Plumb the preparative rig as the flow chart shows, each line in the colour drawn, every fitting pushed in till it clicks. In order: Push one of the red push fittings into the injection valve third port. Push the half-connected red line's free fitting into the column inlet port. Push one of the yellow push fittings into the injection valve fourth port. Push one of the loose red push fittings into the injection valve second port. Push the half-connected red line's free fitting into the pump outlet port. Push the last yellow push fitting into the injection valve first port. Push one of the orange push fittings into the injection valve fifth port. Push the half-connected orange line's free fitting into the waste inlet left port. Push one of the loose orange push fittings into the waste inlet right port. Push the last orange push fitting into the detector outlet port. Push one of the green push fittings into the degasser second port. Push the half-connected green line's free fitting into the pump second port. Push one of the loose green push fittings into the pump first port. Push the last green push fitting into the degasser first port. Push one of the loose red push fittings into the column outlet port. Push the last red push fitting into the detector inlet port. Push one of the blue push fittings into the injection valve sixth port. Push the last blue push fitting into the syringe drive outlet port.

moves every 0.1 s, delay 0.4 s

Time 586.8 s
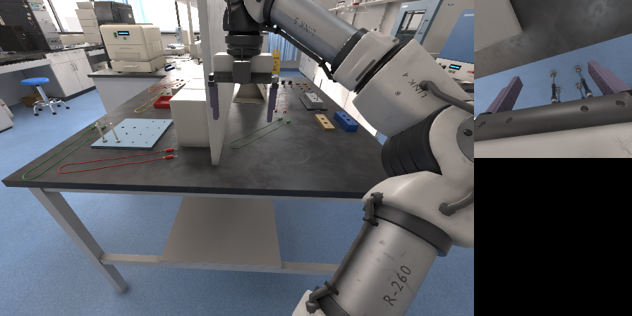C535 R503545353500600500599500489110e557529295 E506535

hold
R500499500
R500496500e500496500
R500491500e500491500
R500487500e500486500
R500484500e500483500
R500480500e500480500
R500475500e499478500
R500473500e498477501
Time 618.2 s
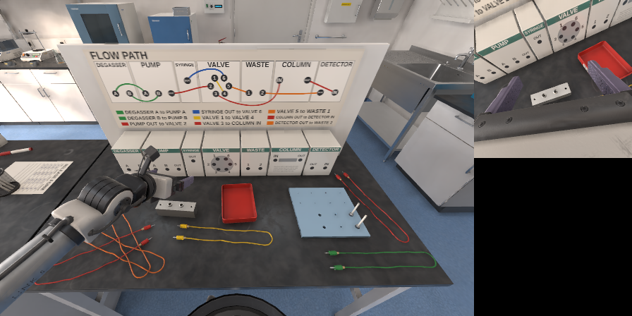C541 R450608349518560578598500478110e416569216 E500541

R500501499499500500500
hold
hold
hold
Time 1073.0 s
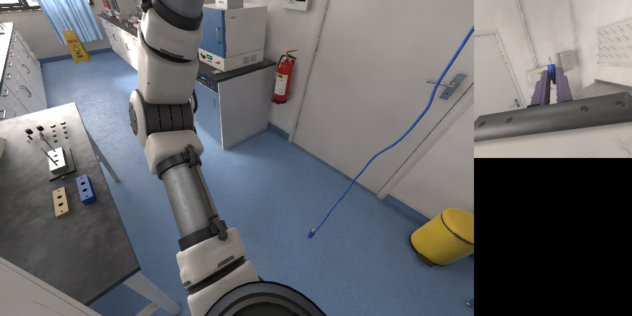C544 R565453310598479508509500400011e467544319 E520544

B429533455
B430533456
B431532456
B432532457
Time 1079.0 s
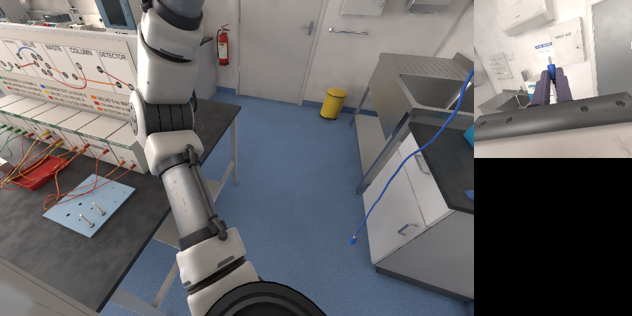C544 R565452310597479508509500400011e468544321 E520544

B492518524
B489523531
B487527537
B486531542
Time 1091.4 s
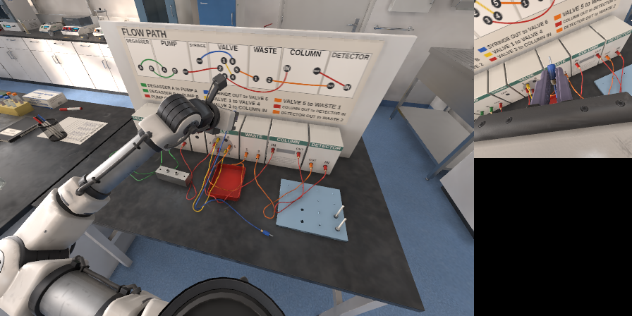C544 R495584381540551576589500454011e412588278 E489544

R488551529489492505500e511505523
R490550530489493504500e515504528
R493548529490493504500e517505529
R495543528491494503500e518505528
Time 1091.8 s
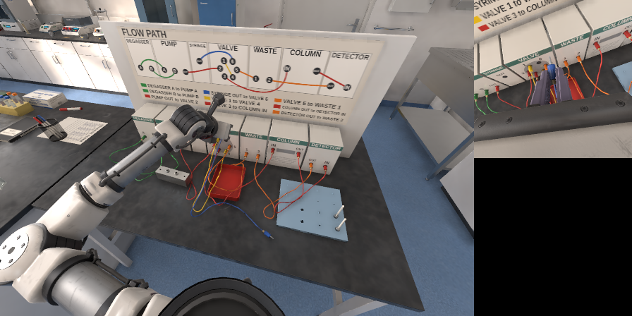C544 R488605392528565571593500464011e415590285 E489544

R499536524494495502500
R501529520497497501500
R502522515
R502515511500500500500
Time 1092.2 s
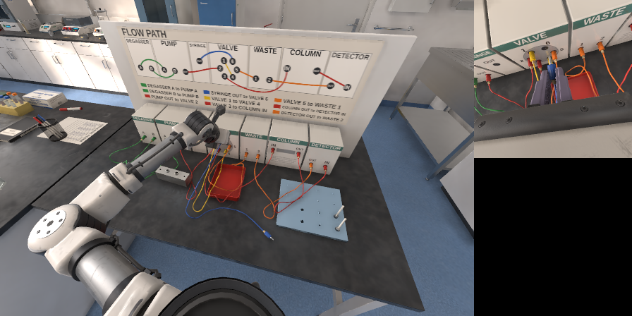C544 R484625404517576562596500473011e422592296 E489544

R502508506
hold
R500500500
hold
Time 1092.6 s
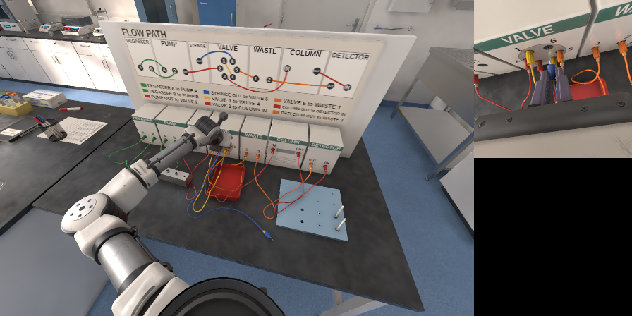C544 R484637412514579559597500477011e426596302 E489544

hold
R500500501498500500500
R500499503494500501500
R501498506494500502500
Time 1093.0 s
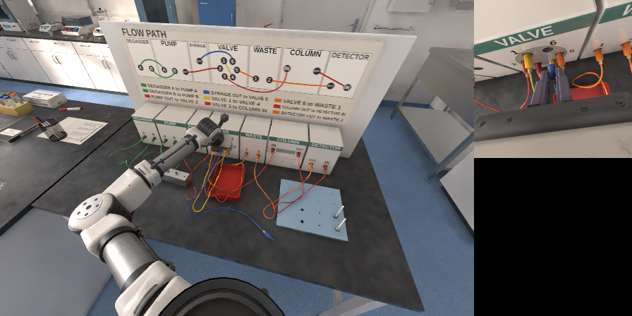C544 R484638413514579559597500476011e427596302 E489544

R502499507497500501500
R502500507
R502499508
R502499508
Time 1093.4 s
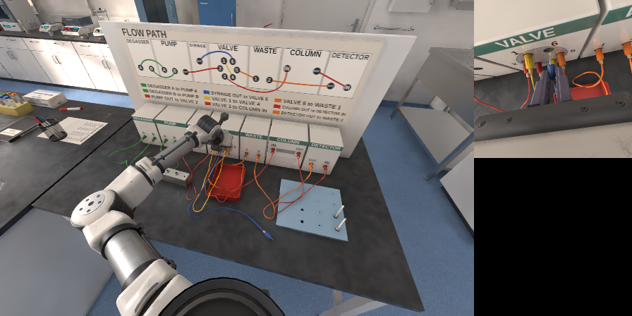C544 R484638414513583555597500476011e429594305 E489544

R502499509e504496505
R502498510
R502498510
R502498509
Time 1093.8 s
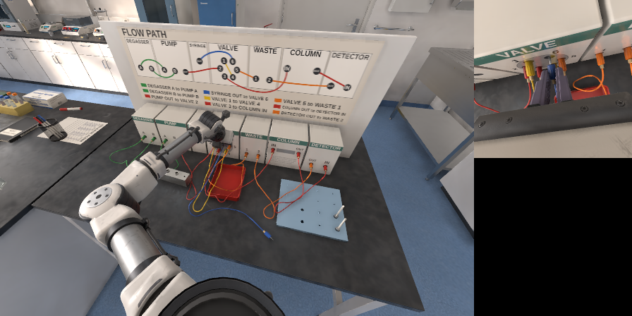C544 R485638417513584553597500477011e431594308 E489544

hold
R500499503
R499499499
R499499498
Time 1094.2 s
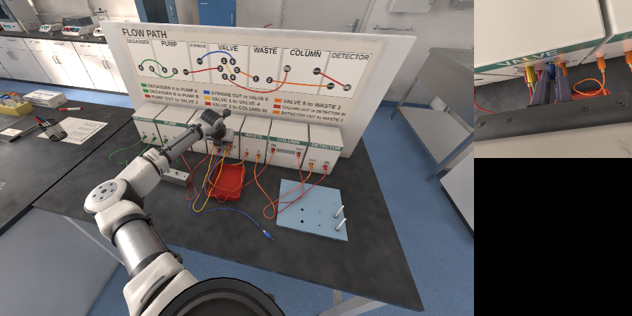C544 R486638419513584553597500476011e433593310 E489544

hold
hold
R500498498500500500515
hold
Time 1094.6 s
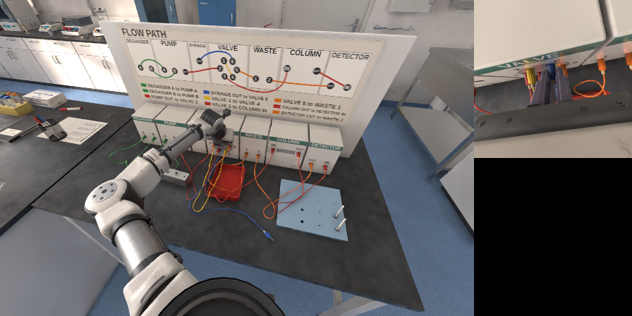C544 R485638419513583554597500477011e432593309 E489544

hold
hold
hold
hold
R499499499
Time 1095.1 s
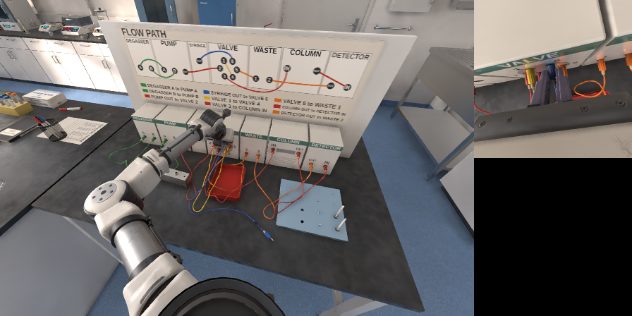C544 R486638419513583554597500477022e432593309 E489544

R498491494
R496483487500501500500
R495480479500506500500
R496484472500511500500e482493480
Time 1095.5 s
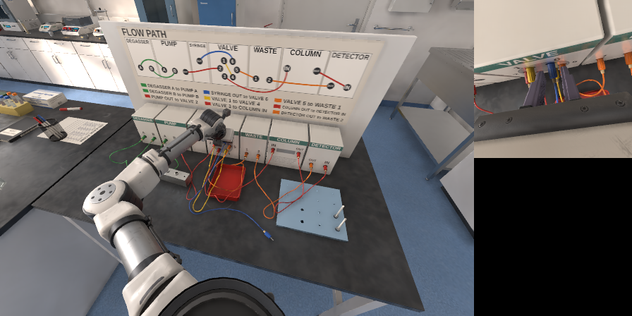C544 R485638419513583554597500477026e432593309 E489544

R501492470499515500500e483497479
R507499470499518500500e486501481
R511504470499520500500
R512504471499520500500
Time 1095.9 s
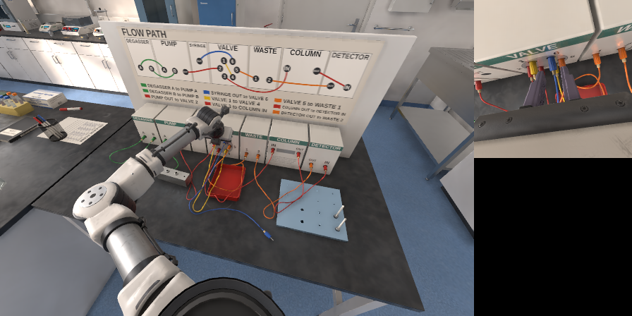C544 R484631412516583554596500472026e426591303 E489544

R513503471499520500500
R514504471499520500500
R515504471499521501500
R514504472499520501500e496504492
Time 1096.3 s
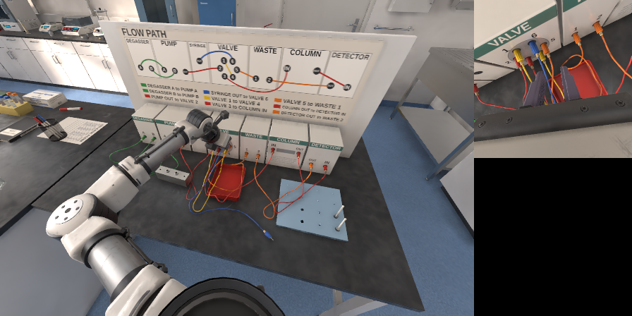C544 R487631400528583547586500448026e421592296 E489544

R514504472500520500500e497503493
R514504472500520500500
R514503472499520500500
R514503472499520501500
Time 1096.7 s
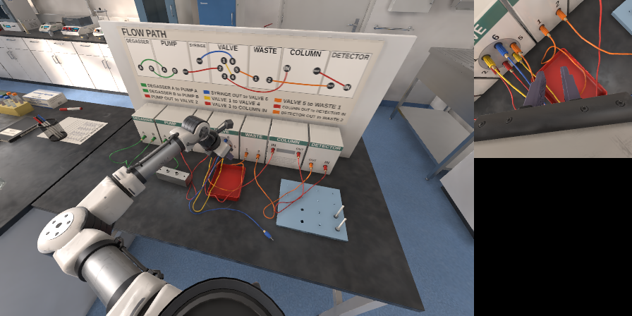C544 R493632388540584537567500426026e420595292 E489544

R514503472499520501500
R514503471500520501500
R514503472499520500500e500502500
R514504472499520500500e501500502
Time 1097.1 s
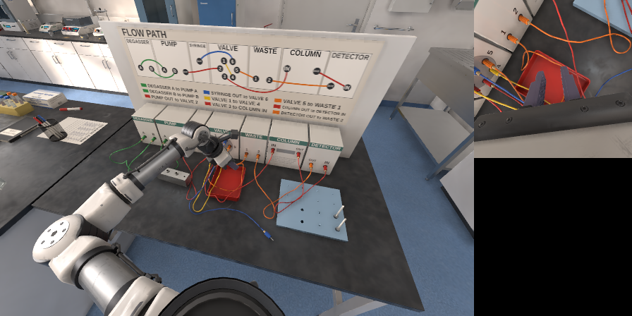C544 R498634377548584524544500410026e419598289 E489544

R514504472500520501500
R514504472500520501500
R514504472500520501500
R514504472499520500500
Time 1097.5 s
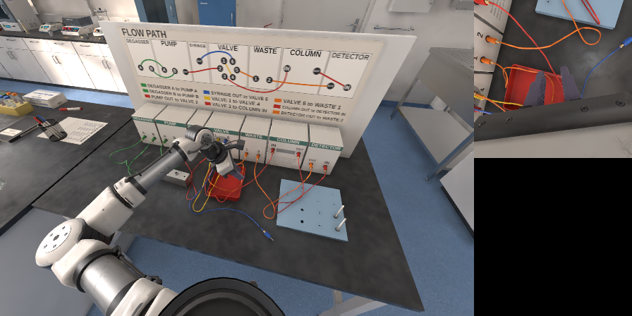C544 R504635365552585509517500402026e419599289 E489544

R514505471499520500500e504501506
R514506472500520501500
R514507473500520501500
R514510474500520500500
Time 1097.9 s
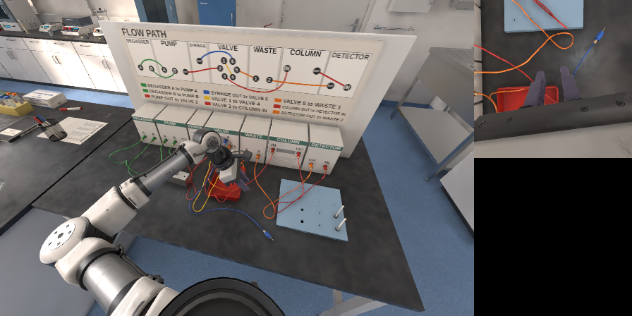C544 R510637354551586495489501401026e420601291 E489544

R513514475500520500500
R512517476500520501500
R511520478500520501500e509503512
R509523481500519501500
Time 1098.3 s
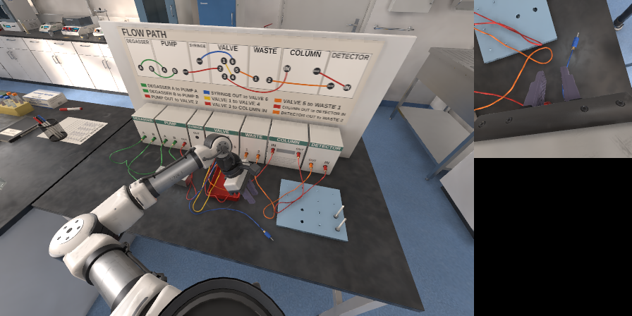C544 R516639342547586480461500408026e422602294 E489544

R507523485501518500500
R505519490500514500500
R502511495500508500500
R500504498
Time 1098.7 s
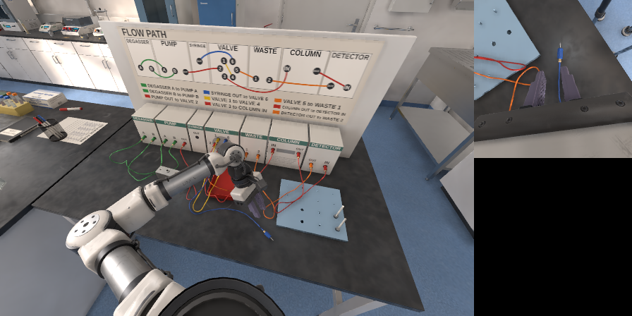C544 R521647333539586468437500422026e426604298 E489544

hold
hold
R504508497
R508516494
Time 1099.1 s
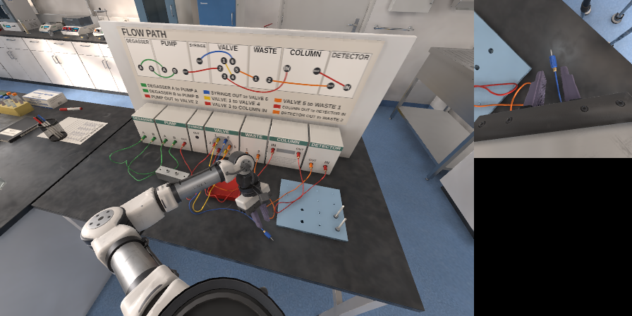C544 R522653329533586462425500434026e428607300 E489544

R510521491
R508520491
R506516493
R504511495
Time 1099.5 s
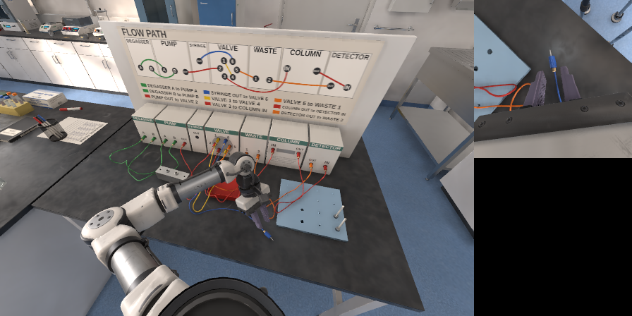C544 R523655328533586462425500434026e429609300 E489544

R502506498
hold
hold
hold
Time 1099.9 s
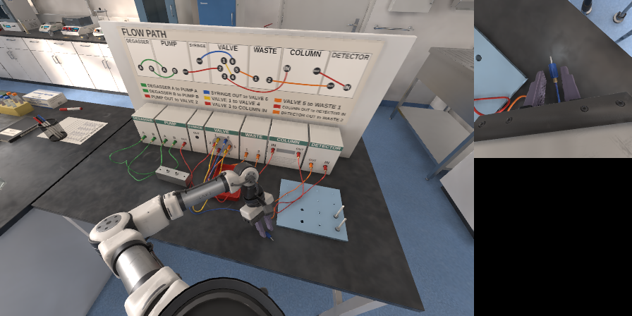C544 R526663325533586462425500434026e430613299 E489544

R500500500500500500474
Re499496502
hold
hold
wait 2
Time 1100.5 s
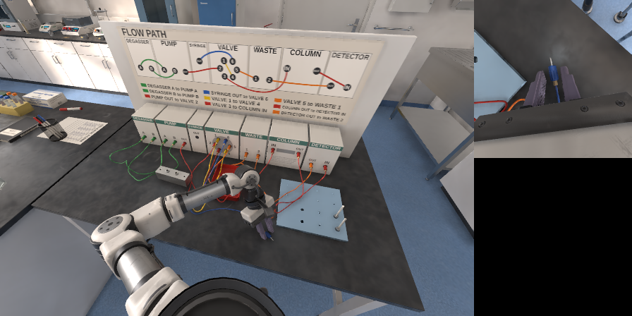C544 R527664325533586462425500434026e430612299 E489544

R500496500
R500490500
R500483500
R500477500
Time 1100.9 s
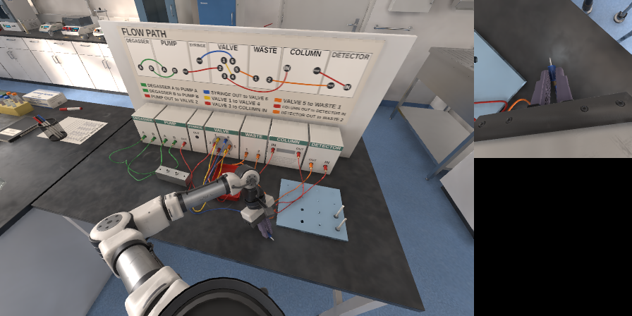C544 R527663325533586462425500434011e430612299 E489544

R501474500
R500476500
R500483499
R500491500
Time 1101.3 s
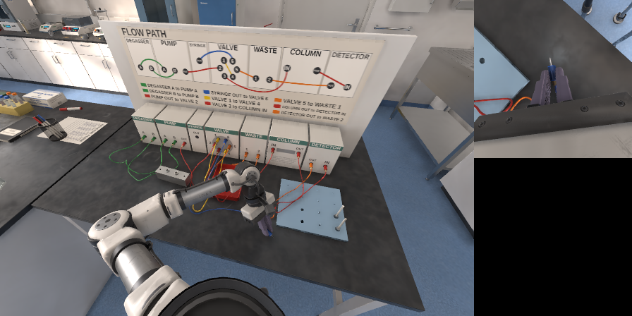C544 R527657325533587462425500434011e430609300 E489544

hold
R500500500
hold
hold
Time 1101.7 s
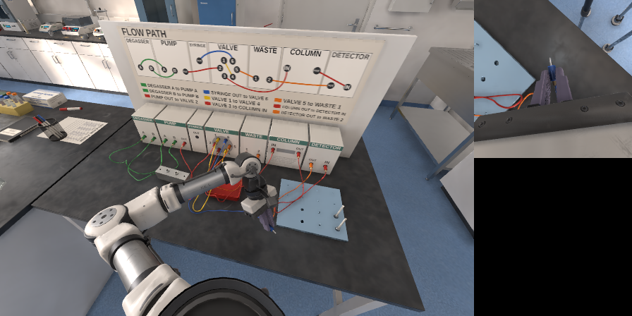C544 R527650325533587462425500434011e429607301 E489544

R495489505500494500500e494492496
R490479512500487500500
R483475519500482500500
R479478523500481500500
R475484528500480500500
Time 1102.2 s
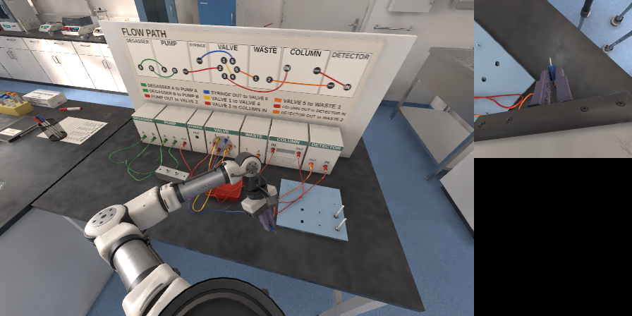C544 R526648325534586463427500432011e429606301 E489544

R474489530500480500500e487493483
R474494531500479500500e489494484
R474497531500479500500e490494485
R474498531500480500500e492498486
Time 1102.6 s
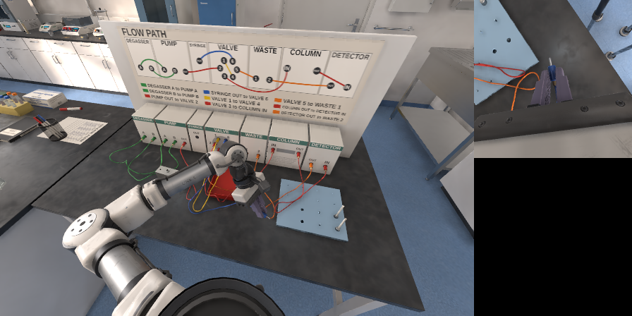C544 R518639334542587474447500415011e423602294 E489544

R473498531500480500500e493498488
R474498531501480500500
R474498530501480501500
R474498531500480501500
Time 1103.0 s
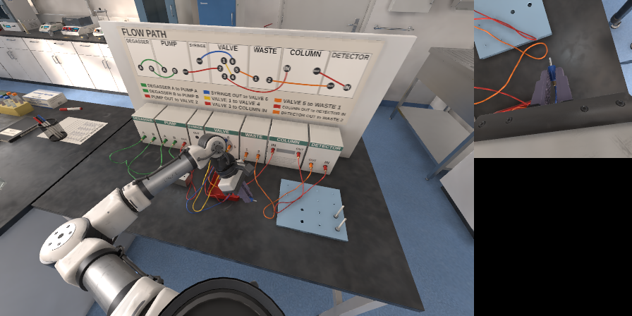C544 R507638347549586486474500403011e419600288 E489544

R473498531500479500500
R474498531500479500500e497495496
R474498531500480500500e497493497
R474498531500480500500e498493499
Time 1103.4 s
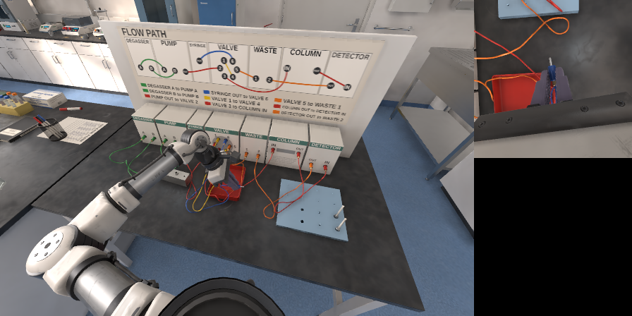C544 R496637359550587501502500400011e417599285 E489544

R474498530501480500500
R474498531501480501500
R474498531500479501500
R474498532500479500500
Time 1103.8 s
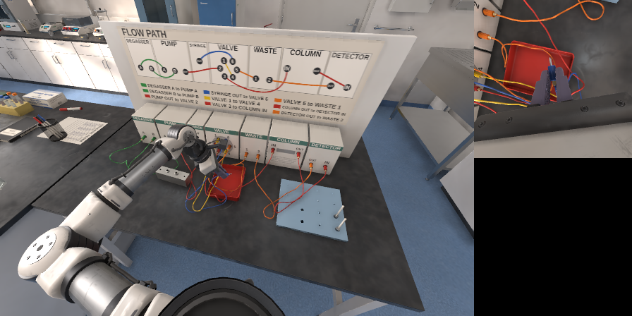C544 R485636372548587515531499405011e416598284 E489544

R474498531500480500500e501493505
R474498531501480500500e502491508
R473499531501480501500e503492509
R474499531500479500500e504493510
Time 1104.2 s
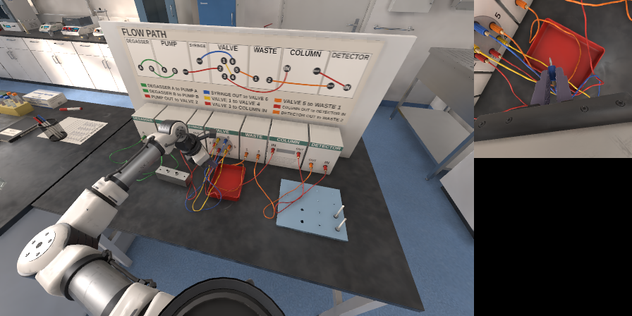C544 R475635385541587528557499418011e416596285 E489544

R474498531500479500500e505492512
R474498531500480500500e506492513
R474498531501480501500
R474497531500480501500
